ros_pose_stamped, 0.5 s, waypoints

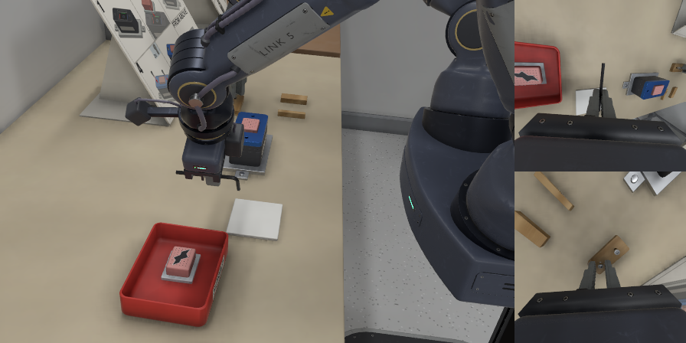R 520 -298 32, 0 0 -100, 65 76 0, 16. L 490 130 89, 0 -42 -91, -1 -91 42, 4. Base. Camera 376 770 521, 6 -84 -54, -99 -12 6
right_pose: {position: {x: 0.5196, y: -0.2977, z: 0.0315}, orientation: {x: -0.344, y: -0.939, z: -0.001, w: 0.001}}
right_gripper: {position: 0.0164}
left_pose: {position: {x: 0.4897, y: 0.1300, z: 0.0890}, orientation: {x: 0.976, y: -0.003, z: 0.001, w: 0.216}}
left_gripper: {position: 0.0038}
base: {forward: 0.0000, left: 0.0000, turn_left: 0.000}

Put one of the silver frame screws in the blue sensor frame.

right_pose: {position: {x: 0.5195, y: -0.2975, z: 0.0316}, orientation: {x: -0.344, y: -0.939, z: -0.001, w: -0.001}}
right_gripper: {position: 0.0080}
left_pose: {position: {x: 0.4899, y: 0.1306, z: 0.0888}, orientation: {x: 0.976, y: 0.001, z: 0.006, w: 0.215}}
left_gripper: {position: 0.0000}
base: {forward: 0.0001, left: -0.0002, turn_left: 0.001}
